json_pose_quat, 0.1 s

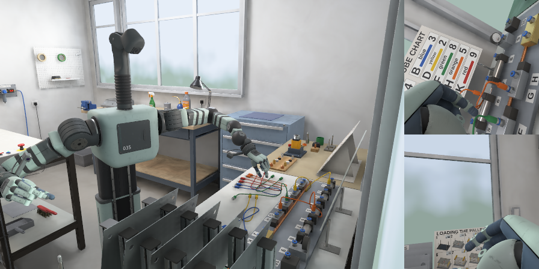R 447 -387 321, 57 72 -41, 81 -37 46, 17, tips 13 19 105, 13 60 105, 5 37 62, -8 34 55. L 441 446 150, 32 17 -93, -94 15 -29, 17, tips 13 -19 105, 13 -60 106, 5 -37 62, -8 -34 56. Base. Camera 1168 -483 632, -75 61 -25, 63 78 -1
{"right": {"position": [0.447, -0.387, 0.321], "rotation": [0.102, -0.634, -0.550, -0.535], "gripper": 0.017, "thumb": [0.013, 0.019, 0.105], "index": [0.013, 0.060, 0.105], "middle": [0.005, 0.037, 0.062], "ring": [-0.008, 0.034, 0.055]}, "left": {"position": [0.441, 0.446, 0.150], "rotation": [0.180, -0.650, 0.737, -0.041], "gripper": 0.017, "thumb": [0.013, -0.019, 0.105], "index": [0.013, -0.060, 0.106], "middle": [0.005, -0.037, 0.062], "ring": [-0.008, -0.034, 0.056]}, "base": [0.000, 0.000, 0.000]}

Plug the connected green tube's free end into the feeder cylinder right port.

{"right": {"position": [0.447, -0.387, 0.320], "rotation": [0.102, -0.634, -0.550, -0.534], "thumb": [0.012, 0.019, 0.104], "middle": [0.005, 0.036, 0.062], "ring": [-0.008, 0.034, 0.054]}, "left": {"position": [0.413, 0.446, 0.139], "rotation": [0.120, -0.675, 0.722, -0.088], "ring": [-0.008, -0.034, 0.055]}}
